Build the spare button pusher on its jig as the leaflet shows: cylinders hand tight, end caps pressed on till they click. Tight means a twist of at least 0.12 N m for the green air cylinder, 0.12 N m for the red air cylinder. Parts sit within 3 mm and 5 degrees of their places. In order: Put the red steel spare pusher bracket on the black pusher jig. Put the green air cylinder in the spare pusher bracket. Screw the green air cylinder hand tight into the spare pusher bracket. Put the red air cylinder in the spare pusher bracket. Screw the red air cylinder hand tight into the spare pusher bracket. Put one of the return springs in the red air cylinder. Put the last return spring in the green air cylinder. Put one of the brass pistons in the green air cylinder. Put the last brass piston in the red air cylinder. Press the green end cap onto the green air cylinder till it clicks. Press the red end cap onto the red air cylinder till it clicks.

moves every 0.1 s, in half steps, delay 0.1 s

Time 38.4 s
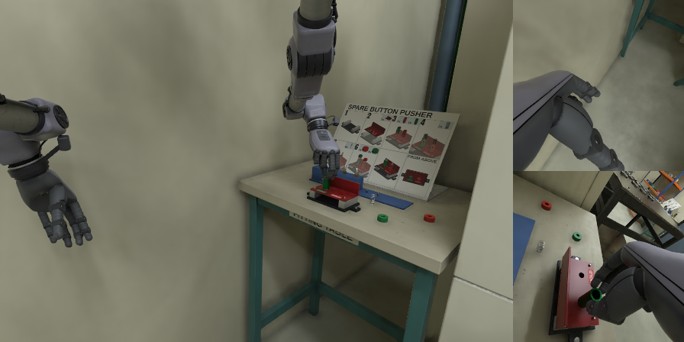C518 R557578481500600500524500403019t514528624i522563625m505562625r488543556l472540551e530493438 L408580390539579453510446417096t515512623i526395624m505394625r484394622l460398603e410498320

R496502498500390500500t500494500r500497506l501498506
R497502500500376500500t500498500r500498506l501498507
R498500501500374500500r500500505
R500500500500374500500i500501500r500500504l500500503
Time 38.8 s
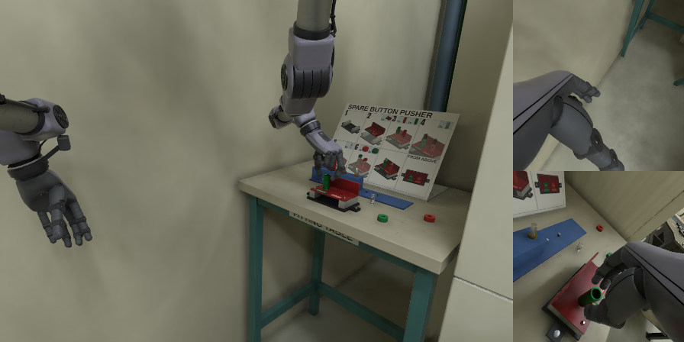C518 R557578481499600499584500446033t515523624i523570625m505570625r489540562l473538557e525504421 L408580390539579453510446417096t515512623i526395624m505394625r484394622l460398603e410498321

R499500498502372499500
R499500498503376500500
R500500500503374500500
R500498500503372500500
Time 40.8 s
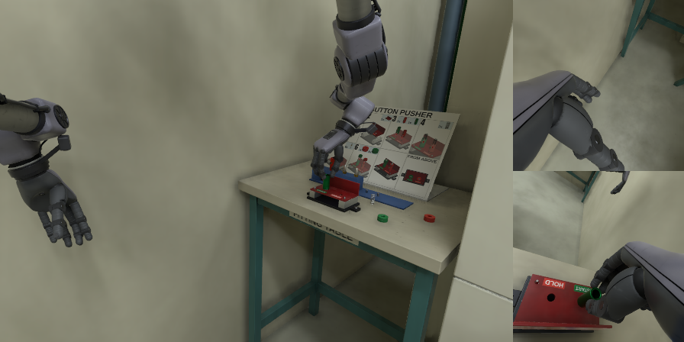C518 R557577481499600501407500463017t515530625i522562625m505562625r489540566l473538559e554495424 L408580391539579453510446417096t515512623i526395624m505394625r484394622l460398603e410498320

Rt503528489i499487495m500489495r500500497
Rm500489495r500500497l500500497
Rt504529487i499487495m500487494r500500497
R498500501500526500500t504528488i499488495m500488494r500500497l500500498
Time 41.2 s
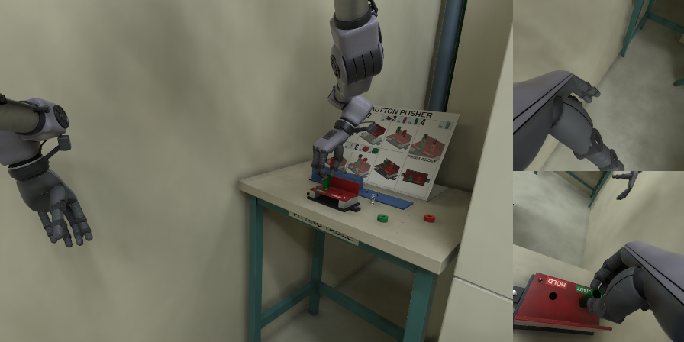C518 R557577481500600500408500461013t515532624i522560624m505560624r489540562l473538557e553495427 L408580390539579453510446417096t515512623i526395624m505394625r484394622l460398603e410498320

R498500501500574500500t504525490i499489496m500489495r500500497l500500498
R498500501502608499500t503523491m500490496r500501497l500500498
R498500501500622500500t502521492i499490497m500491496r500501497l500501498
R497500503501624502500t502519493i499491497l500501498
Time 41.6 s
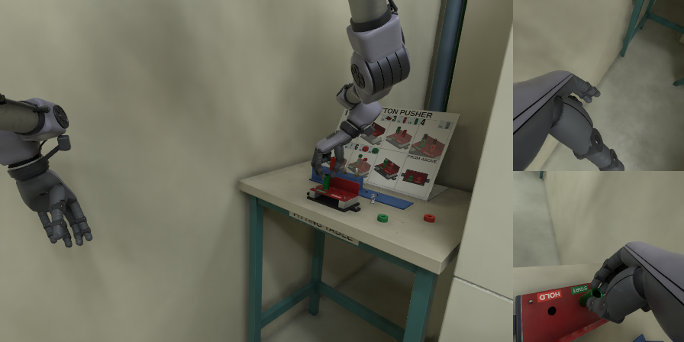C518 R557578481501600499401501513013t515533624i522560624m505561624r488541558l473538554e560498413 L408580390539579453510446417096t515512623i526395624m505394625r484394622l460398603e410498320

R497500503503624500500t502518493i499492497m500492496r500501498l500501498
R497500503503618500500t502516494m500493497l500501498
R498500504503612500500r500501499
R500500503503606500500t502519493m500492496r500501499l500501499
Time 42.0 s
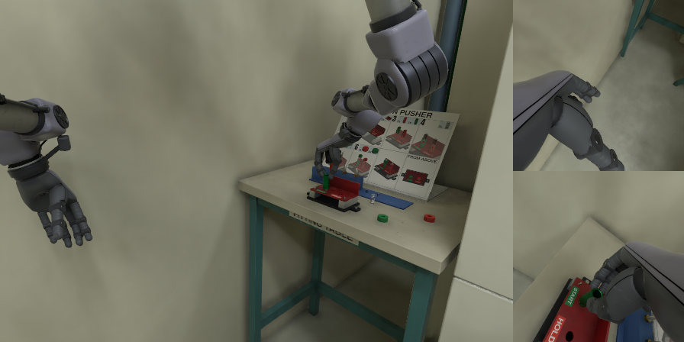C518 R556578481500600498446502584013t515532623i522560624m505561624r488542556l472539552e564502389 L408580390539579453510446417096t515512623i526395624m505394625r484394622l460398603e410498321

R500498503503604497500t502522492i499490497m500491496
R500500503503606497500t502523491m500490496
R501500504500610497500t503524491i499489496
R501500504500614497500t503523491
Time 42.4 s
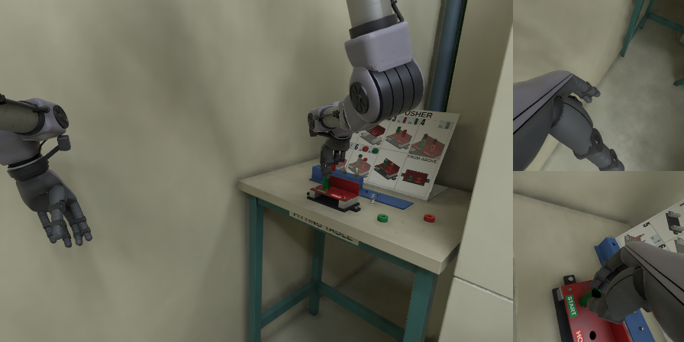C518 R556578481499600499517501599013t515533623i522560625m505561624r488543555l472540551e550508379 L408580390539579453510446417096t515512623i526395624m505394625r484394622l460398603e410498321

R503500503500618497500t503522492i499490496
R503500503500624497500
R503500503499624496500t502520493i499491497m500491496
R503500503499626496500
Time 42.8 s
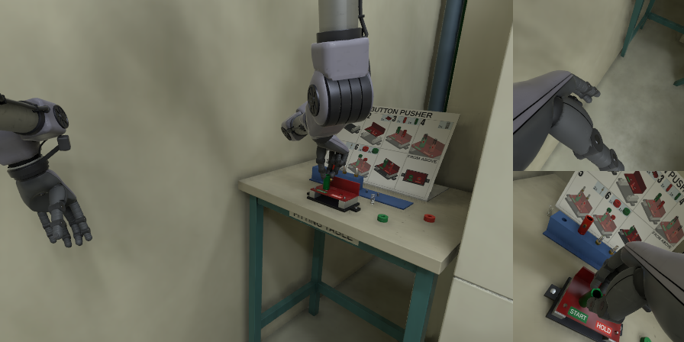C518 R556578482498600500584502554013t515532623i522560624m505560624r488543555l472540551e534512386 L408580390539579453510446417096t515512623i526395624m505394625r484394622l460398603e410498321

R501500502497626497500i499492497
R501500502497628497500t503520493
R500500500497628497500
R502500499497626500500
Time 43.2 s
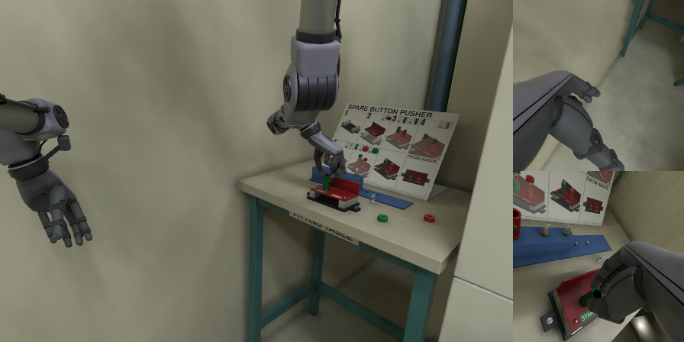C518 R557578482500600501595501469013t515532623i522560624m505561624r488543555l472540551e525509408 L408580390539579453510446417096t515512623i526395624m505394625r484394622l460398603e410498320

R500500497497628500500t501510497i500496499m500495498
R500500497497628500500t500499500i500499500m500499500
R497498497497602500500i500501500m500501500
R497498497498556501500t500499500
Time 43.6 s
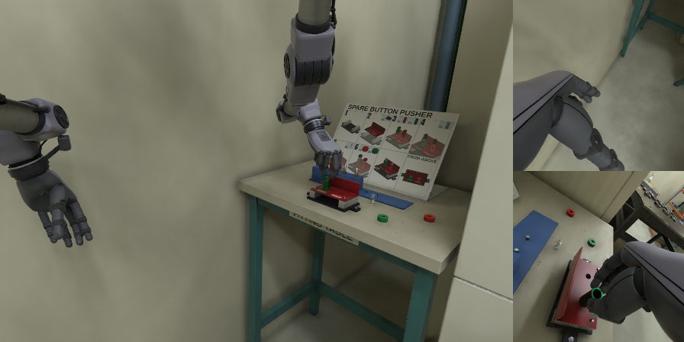C518 R557578482501600501537500407016t514531624i522561625m505562624r488543555l472540551e528497432 L408580390539579453510446417096t515512623i526395624m505394625r484394622l460398603e410498320

hold
R499500498498500501500t500499500i500501500m500501500
R500500500498472501500t500495500i500505500m500505500r500500501
R500500500498426501500t500492500i501509500m500507500r500498505l500499504
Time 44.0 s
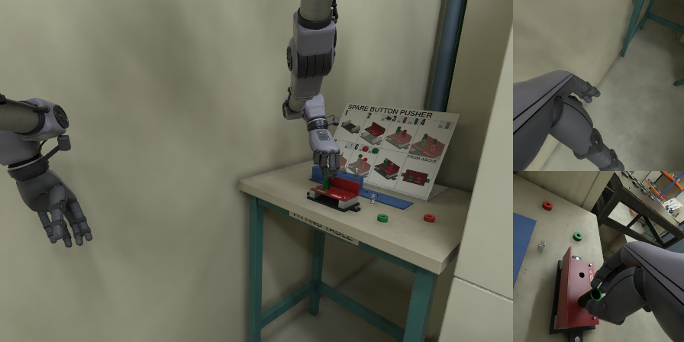C518 R557577481500600500525500403019t515529624i522563625m505563624r488543555l472540551e530493437 L408580390539579453510446417096t515512623i526395624m505394625r484394622l460398603e410498320

R499502498500390500500t500494501i501507501m500506501r500497506l501497505
R499502498500378500500r500498507l501498506
R498500501500376500500r500500505l500499504
R498498501502376499500r500500504l500500503
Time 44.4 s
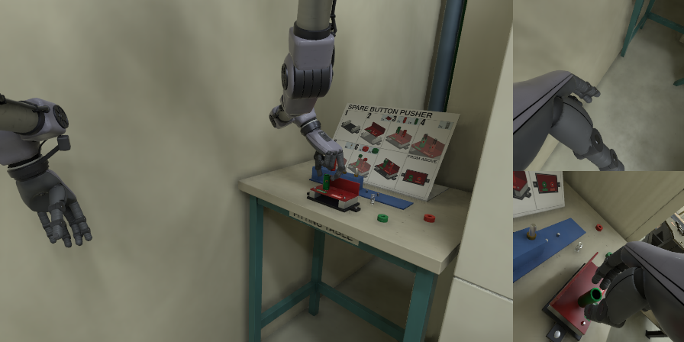C518 R557578481499600499583500445033t514522625i523571626m505570625r489540563l473537557e525503422 L408580390539579453510446417096t515512623i526395624m505394625r484394622l460398603e410498321

R500498500502374499500t501501500
R499500498502374499500l500500501
R500500500503374500500
R500500500503378500500
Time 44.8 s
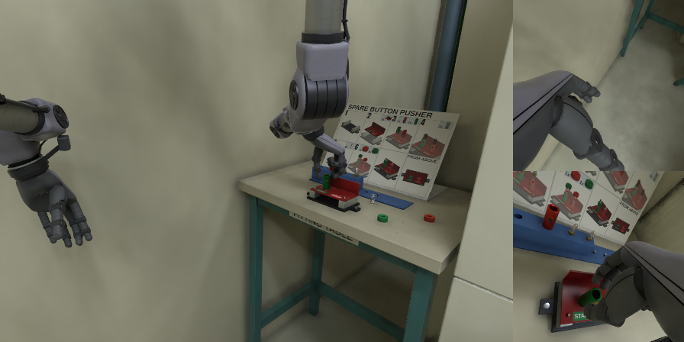C518 R556578482500600498596501530033t515523625i523571626m505570625r489540566l473538559e527511398 L408580390539579453510446417096t515512623i526395624m505394625r484394622l460398603e410498321

R500498500503378500500
R500498500501378502500
R500496500503378503500
R500496500503386503500
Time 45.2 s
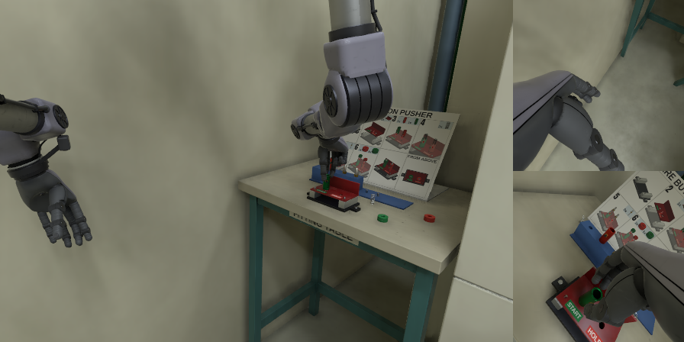C518 R556578481501600498539502592032t515523625i523571626m505570625r489540566l473538559e540511381 L408580390539579453510446417096t515512623i526395624m505394625r484394622l460398603e410498321

R500498500503392503500
R500498500501394502500
R501498502500394503500
R503498500500390503500
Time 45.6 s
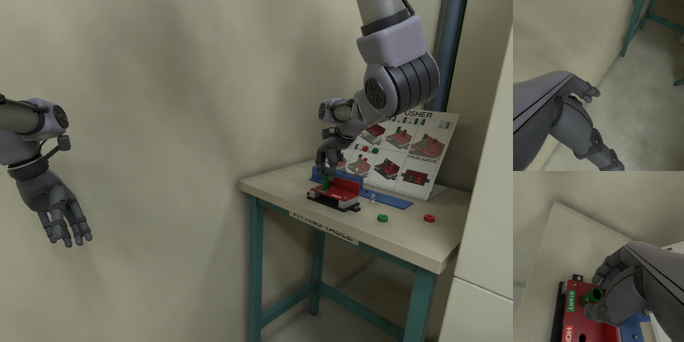C518 R556578481502600499464501593032t515523625i523571626m505570625r489540566l473538559e557505382 L408580390539579453510446417096t515512623i526395624m505394625r484394622l460398603e410498320

R501496502501386504500t500502500i500498500m500499500
R501496502500382503500t500506500i500495500m500495500
R501496502498378504500i499494500m500495500
R501496502497374503500t500506500i499494500m500495500
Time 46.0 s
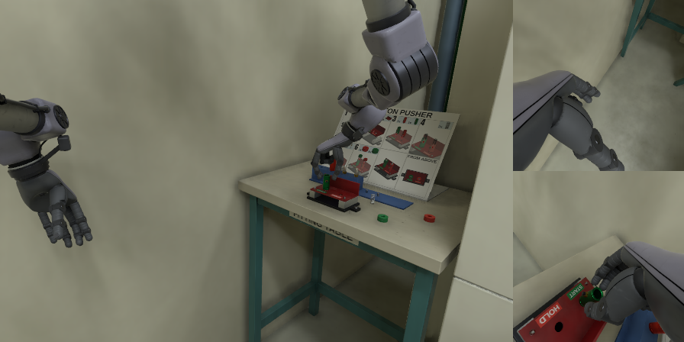C518 R557578481502600500407502538026t515527625i522567626m505567625r489540566l473538559e565500398 L408580390539579453510446417096t515512623i526395624m505394625r484394622l460398603e410498320

R500496503497380503500t500505500i499494500m500495500
R497496503497416503500t500503499i500498499m500498499
R496494501497462503500t501513496i499493498m500494498r500500499l500500499
Rt501521492i499490496m500491496r500500497l500500497
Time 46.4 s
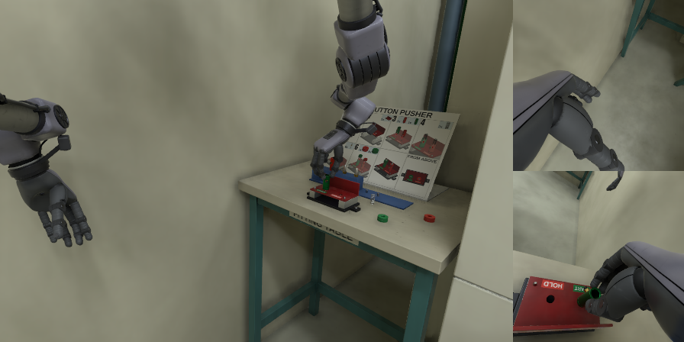C518 R557578481500600500405500470017t516530625i522562625m505562625r489540566l473538559e555496423 L408580391539579453510446417096t515512623i526395624m505394625r484394622l460398603e410498320

Rt502524491i499488496m500490496
R498498501499504498500r500500497l500500498
R498500501499540498500t502522492i499491497r500500497l500500498
R498500501502586499500t502521492m500492496l500500498
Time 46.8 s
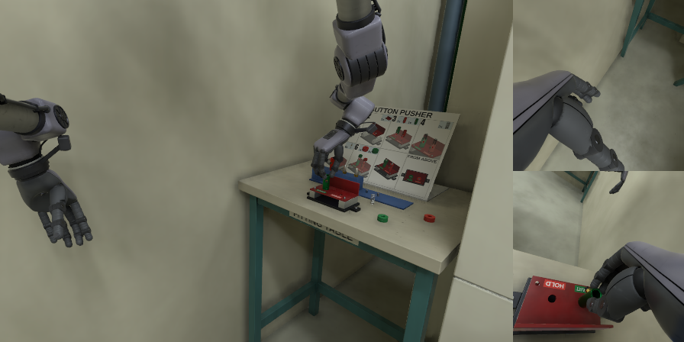C518 R557577481500600499404500471013t515532624i522560625m505560624r489540562l473538556e554495424 L408580390539579453510446417096t515512623i526395624m505394625r484394622l460398603e410498321

R497500500502616499500t502519493i499492497m500493497r500500497l500500498
R497500500501622502500t502517494m500493497l500501498
R497500503501622502500m500493497r500501497l500501498
R497500503503622500500i499493498l500501498
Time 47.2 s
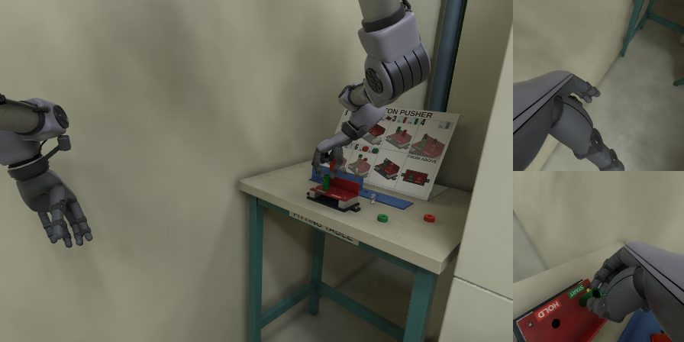C518 R556578481501600498412501547013t515532624i522560625m505561624r489540559l473538553e564500402 L408580390539579453510446417096t515512623i526395624m505394625r484394622l460398603e410498320

R497500503503616500500i499492498
R498500504504612499500t503519494r500501499l500501499
R498500504504610499500
R498500504503608497500
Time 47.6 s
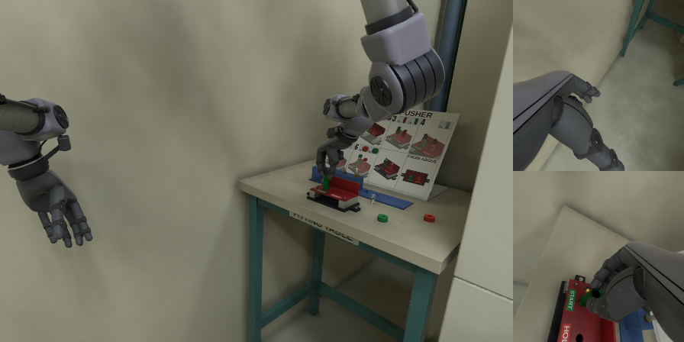C518 R556578481500600498473501596013t515532624i522560625m505561624r488541557l472539552e560504383 L408580390539579453510446417096t515512623i526395624m505394625r484394622l460398603e410498321

R500502503500610497500t502517494i499493497r500501499l500501499
R500502503500614497500t502516495m500494498
R501500504500620497500t502515495i499494498
R501500504500622497500
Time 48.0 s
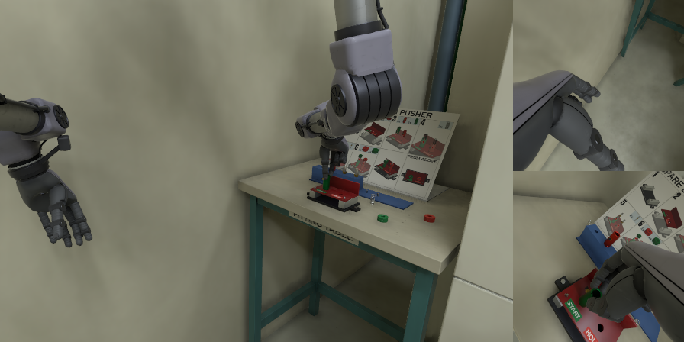C518 R556578481499600499549501587013t515533624i522560625m505561624r488543556l472540551e543510380 L408580390539579453510446417096t515512623i526395624m505394625r484394622l460398603e410498321

R500502503499626496500t502516495i499493498m500493497
R501502502499626496500
R503502500499624496500
R502502499497622497500
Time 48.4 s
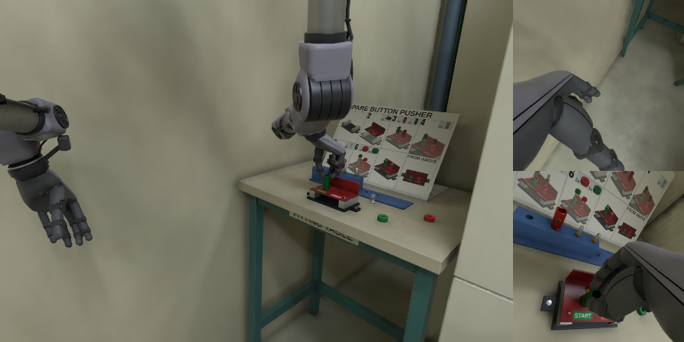C518 R556578482499600501598501518013t515533624i522560625m505561624r488543555l472540551e528511394 L408580390539579453510446417096t515512623i526395624m505394625r484394622l460398603e410498320

R502502499496624498500
R502502499497626500500
R500502497497626500500t502511497i500495499m500495498
R500502497497624500500t501503499i500499499m500498499
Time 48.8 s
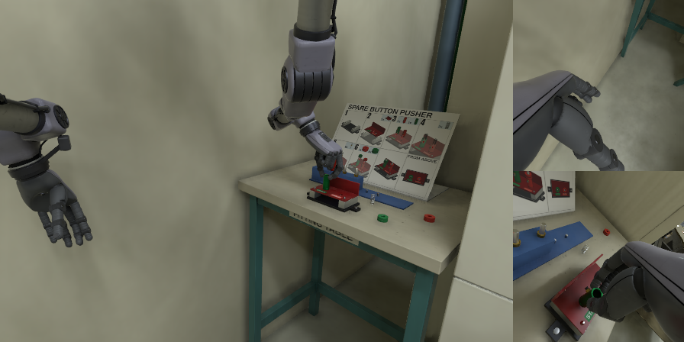C518 R557578482500600501577501436013t515533624i522560625m505561624r488543555l472540551e525505418 L408580390539579453510446417096t515512623i526395624m505394625r484394622l460398603e410498320

R499500496497612500500t500499500i500501500m500501500
R500500497497572500500
R499500498497532503500t500499500i500501500
R497500497497506503500m500501500
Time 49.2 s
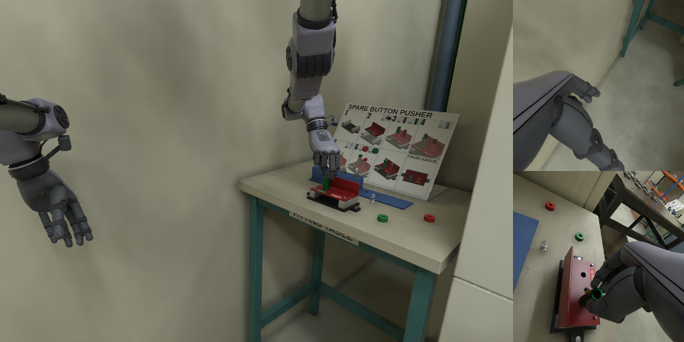C518 R557578482501600500524500403017t515531624i522562625m505563624r488543555l472540551e529493437 L408580391539579453510446417096t515512623i526395624m505394625r484394622l460398603e410498320

R499500498498488501500t500497500i500503500m500503500
R500500500500446500500t500492500i501507500m500507500r500499503l500499503
R500500500500406500500m500506501r500499505l500499504
R499502498500386500500t500496500m500504501r500500506l500499504
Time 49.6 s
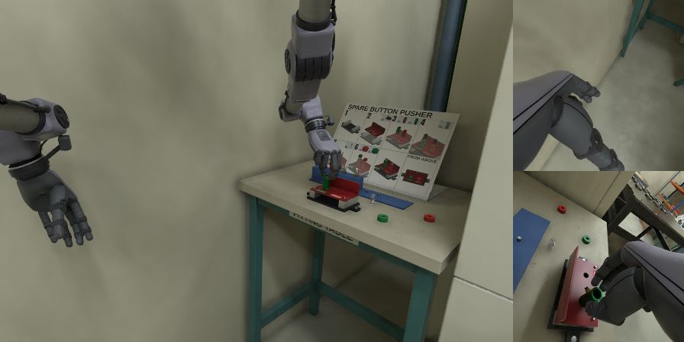C518 R557578482500600500545500411028t515525624i522567625m505567624r488542557l472540552e528495435 L408580391539579453510446417096t515512623i526395624m505394625r484394622l460398603e410498320

R498502501500382500500r500499506l500499505
R500500500502382499500i500501500m500501500r500499505
R499500498502380499500r500499504l500499504
R499500498502382499500r500499502
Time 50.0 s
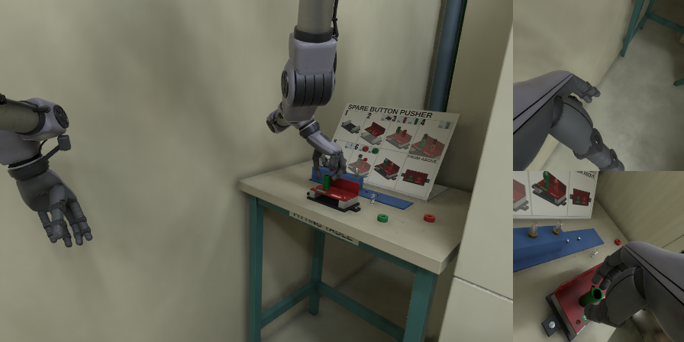C518 R557578482499600499596500474033t515523624i523570625m505570625r489541565l473538558e525507413 L408580390539579453510446417096t515512623i526395624m505394625r484394622l460398603e410498321

R498500501502382499500
R500500500503382500500
R499500498501380502500
R502498499501380502500
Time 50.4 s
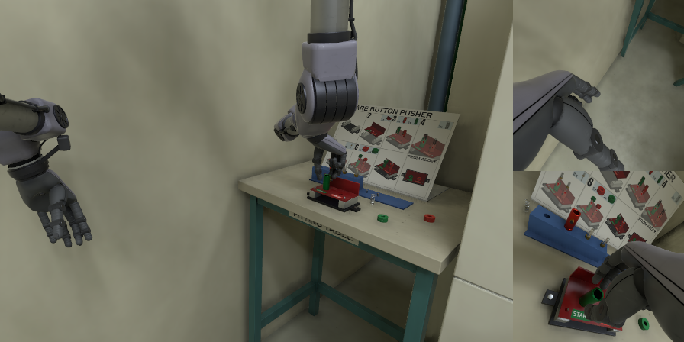C518 R556578482500600499584501554033t515523624i523570625m505570625r489540566l473538560e530512391 L408580390539579453510446417096t515512623i526395624m505394625r484394622l460398603e410498321

R500498500503382500500
R500498500504386502500
R500498500503390503500
R503498500501394502500
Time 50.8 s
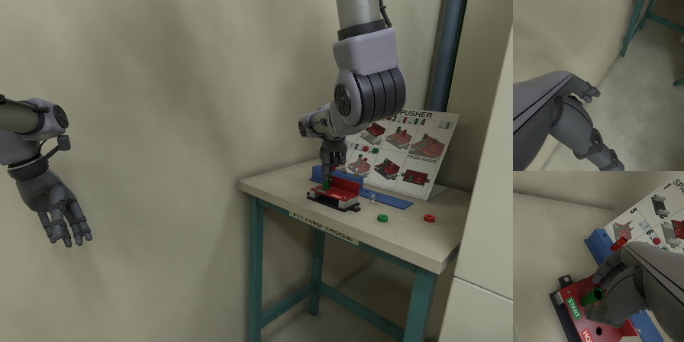C518 R556579481501600499518501598033t515523624i523570625m505570625r489540566l473538560e544510380 L408580390539579453510446417096t515512623i526395624m505394625r484394622l460398603e410498321

R500498500501396502500
R502498499500394503500
R502496499500392503500
R501496502500392503500t500503500i500498500m500497500
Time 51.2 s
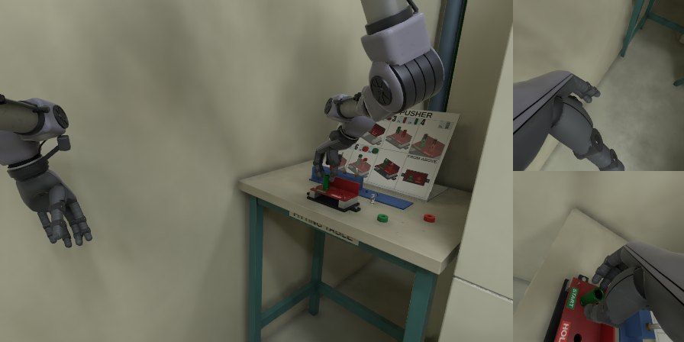C518 R556579481501600499447501585033t515523624i523570625m505570625r489540566l473538560e560504385 L408580390539579453510446417096t515512623i526395624m505394625r484394622l460398603e410498320

R501496502500386503500t500507500i500495500m500494500
R503496503498384504500t500510500i499492500m500495500
R503496503497380503500t500504500i500496500m500495500
R498496501497402503500t500504500i500496500m500495500
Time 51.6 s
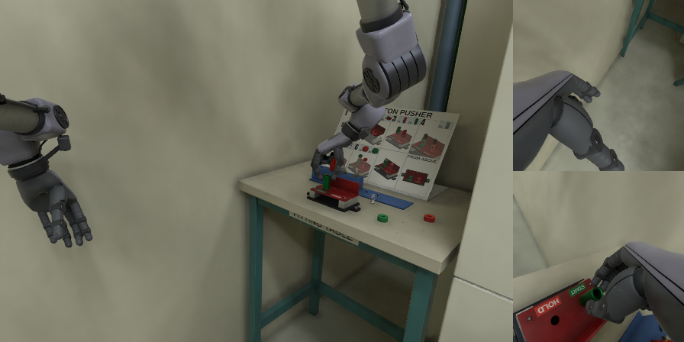C518 R557579481501600500402501520020t515530624i522564625m505565625r489540566l473538560e563499404 L408580390539579453510446417096t515512623i526395624m505394625r484394622l460398603e410498320

R497496500497446503500t501504499m500498499
R499498498t502521493i499491497m500492496r500501498l500500498
Rt504533485i499486494m500487493r500500497
R498498501500500500500r500500497l500500497
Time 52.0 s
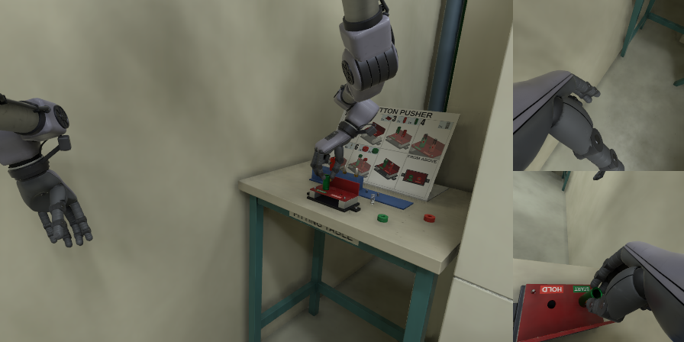C518 R557578481500600500401500486014t515532624i522561624m505561624r489540565l473538559e557497419 L408580390539579453510446417096t515512623i526395624m505394625r484394622l460398603e410498321

Rt504530487i499487495m500487494r500500497
Rt503528488r500500497l500500498
R496498501500522500500t503526489i499488496m500488495r500500497l500500498
R497498503500566500500t503524491i499490497m500490496r500500497l500500498
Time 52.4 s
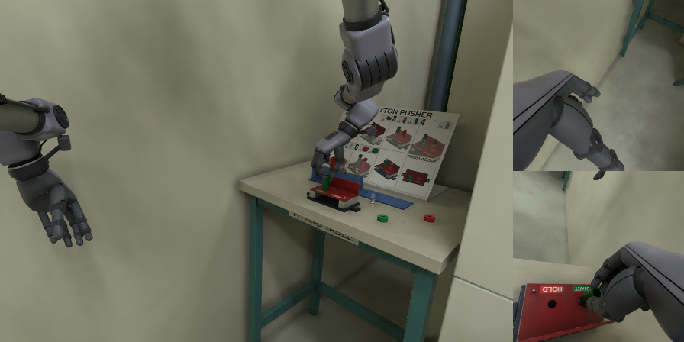C518 R557578481500600500401500487013t515533624i522561624m505561624r489540561l473538556e557497419 L408580390539579453510446417096t515512623i526395624m505394625r484394622l460398603e410498320

R496498501500602500500t503522491i499491497m500491496r500501497l500500498
R496498501501616502500t502520493i499491497m500492497l500501498
R494498502503618500500t502518494i499492498r500501498l500501498
R496500501503612500500t502517494m500493497r500501498l500501498
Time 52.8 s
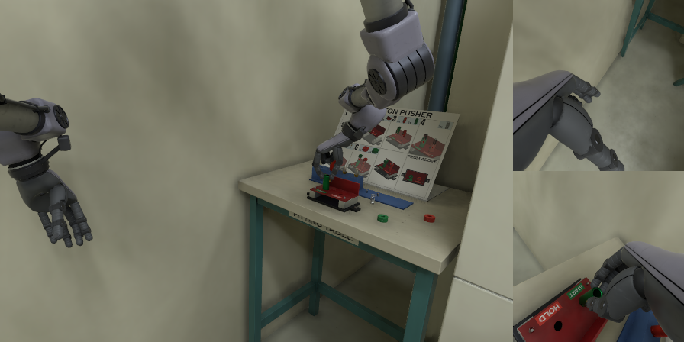C518 R556578481501600499415501553013t515533624i522561624m505561624r488541557l473539553e564500400 L408580390539579453510446417096t515512623i526395624m505394625r484394622l460398603e410498321

R496498501503612500500t502516495i499493498r500501499
R497498503503608500500t502515495i500494498m500494498r500501499l500501499
R497500505502602499500
R498500504502606499500
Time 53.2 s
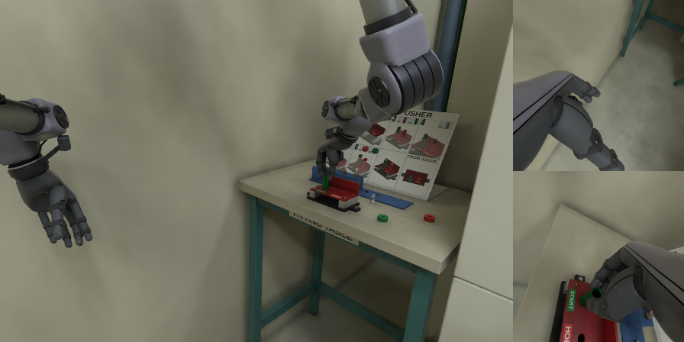C518 R556578481499600498477501597014t514532624i522561625m505561624r488542556l472540551e559504383 L408580390539579453510446417096t515512623i526395624m505394625r484394622l460398603e410498321

R498500504503606497500t503516495
R498500504502612496500
R498500504500616497500
R500500503500618497500
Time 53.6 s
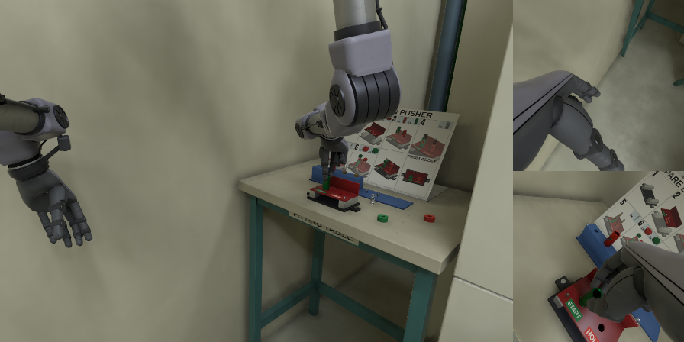C518 R556578481499600499550501587014t515532624i522561625m505561625r488543556l472540551e542510380 L408580390539579453510446417096t515512623i526395624m505394625r484394622l460398603e410498321

R500500503500620497500
R500500503499620496500
R500500503497620497500
R501500502499622498500
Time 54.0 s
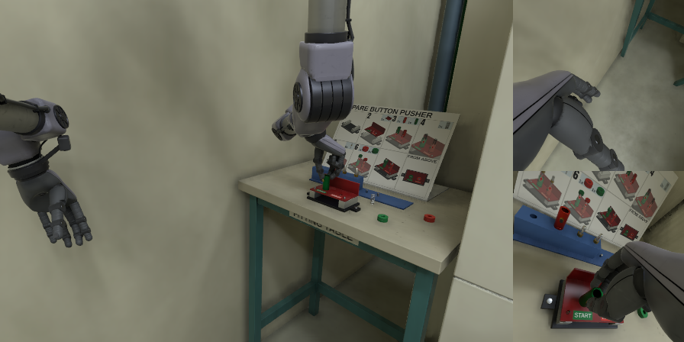C518 R556578482499600500598501521014t515533624i522561625m505561625r488543556l472540551e528511394 L408580390539579453510446417096t515512623i526395624m505394625r484394622l460398603e410498321

R500498500499618498500
R500498500497618500500
R500500500497620500500t502514496m500493497
R502500499497620500500t501506498i500497499m500497499
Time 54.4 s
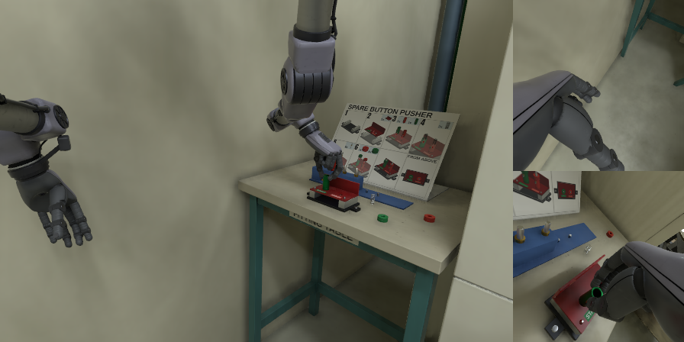C518 R556578482500600501581501441014t515533624i522562625m505561625r488543556l472540551e525506416 L408580390539579453510446417096t515512623i526395624m505394625r484394622l460398603e410498320

R500498497497618500500t500499500i500499500m500500501
R499498496496588501500i500501500m500501500
R499498498497544503500t500499500
R499498498i500501500m500501499
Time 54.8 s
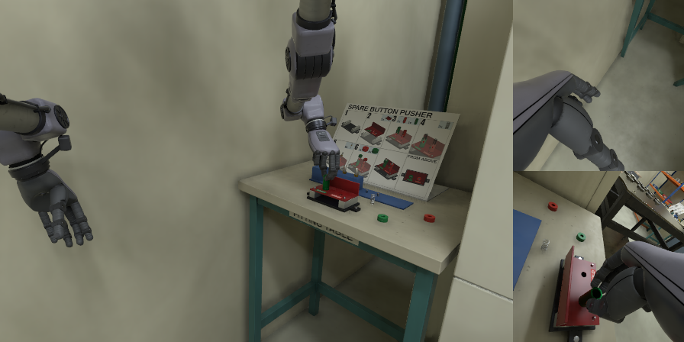C518 R557578481501600500525500403017t515531624i522563625m505563625r488543556l472540551e529494437 L408580391539579453510446417096t515512623i526395624m505394625r484394622l460398603e410498320

R499498498500498500500t500499500i500502500m500502500
R500500500500464500500t500494500i501506500m500506500r500499502l500499501
R500500500500420500500t500492500i501507500m500507500r500499505l500499504
R499502498500390500500t500494500i500505500r500499505l501498505
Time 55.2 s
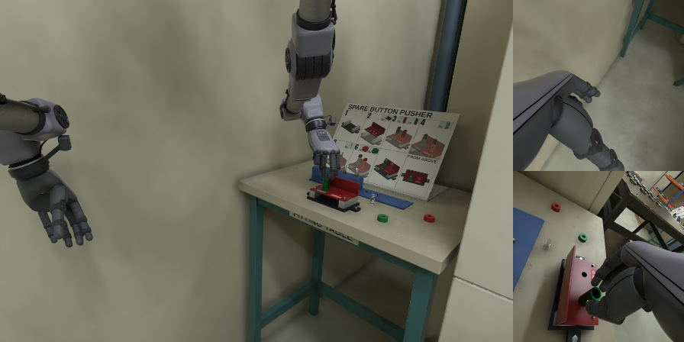C518 R557578482500600500538500408025t515527624i522567625m505567625r488542557l472539552e529494436 L408580391539579453510446417096t515512623i526395624m505394625r484394622l460398603e410498320

R499502498500380500500r500499506l500499505
R500500500500382500500r500499505l500499504
R500500503502380499500r500499504l500500503
R500500500502380499500
